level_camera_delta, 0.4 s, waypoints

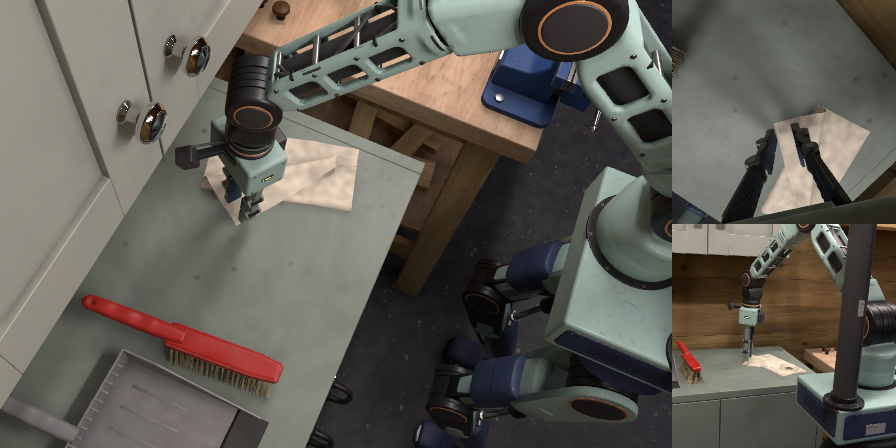R -45 936 494, -8 100 2, -57 -7 82, 27. Camera 981, 9 89 44, 99 -10 0

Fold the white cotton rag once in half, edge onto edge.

R500523501497501491500
